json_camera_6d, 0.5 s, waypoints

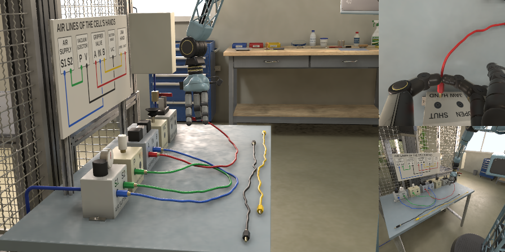R 38 -26 1872, 8 99 9, -9 10 -99, 0, tips 0 -13 158, 30 108 169, 0 9 161, -30 110 169. Base. Camera 493, -2 -97 -24
{"arm": {"position": [0.038, -0.026, 1.872], "rotation": [0.992, -0.075, -0.097, -0.090, 0.102, -0.991], "gripper": 0.000, "thumb": [0.000, -0.013, 0.158], "index": [0.030, 0.108, 0.169], "middle": [0.000, 0.009, 0.161], "ring": [-0.030, 0.110, 0.169]}, "base": [0.000, 0.000, 0.000]}

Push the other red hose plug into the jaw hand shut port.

{"arm": {"position": [0.018, -0.014, 1.879], "rotation": [0.993, -0.070, -0.100, -0.092, 0.107, -0.990], "gripper": 0.000, "thumb": [0.000, 0.001, 0.149], "index": [0.030, 0.104, 0.171], "middle": [0.000, -0.012, 0.146], "ring": [-0.030, 0.113, 0.167]}, "base": [0.000, 0.000, 0.000]}
